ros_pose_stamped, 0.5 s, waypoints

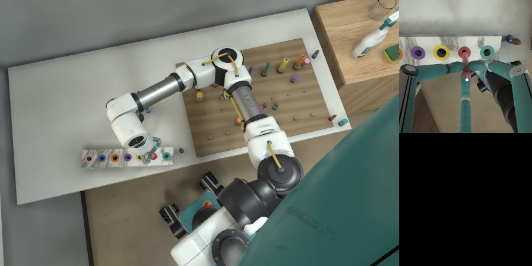R 375 17 126, -3 -1 -100, -92 -40 3, 6, tips 0 -8 198, 9 5 199, -8 5 199. Base. Camera 91 1 1212, 20 -16 -97, -62 -79 0
pose: {position: {x: 0.3746, y: 0.0165, z: 0.1256}, orientation: {x: 0.837, y: -0.547, z: -0.009, w: 0.013}}
gripper: {position: 0.0057}
thumb: {thumb_x: 0.0000, thumb_y: -0.0083, thumb_z: 0.1983}
index: {index_x: 0.0086, index_y: 0.0054, index_z: 0.1990}
middle: {middle_x: -0.0080, middle_y: 0.0048, middle_z: 0.1990}
base: {forward: 0.0000, left: 0.0000, turn_left: 0.000}

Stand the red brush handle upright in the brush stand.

pose: {position: {x: 0.3761, y: 0.0173, z: 0.1204}, orientation: {x: 0.837, y: -0.547, z: -0.009, w: 0.017}}
gripper: {position: 0.0200}
thumb: {thumb_x: 0.0000, thumb_y: 0.0086, thumb_z: 0.1922}
index: {index_x: -0.0187, index_y: -0.0079, index_z: 0.1860}
middle: {middle_x: 0.0181, middle_y: -0.0094, middle_z: 0.1859}
base: {forward: 0.0001, left: 0.0002, turn_left: 0.000}
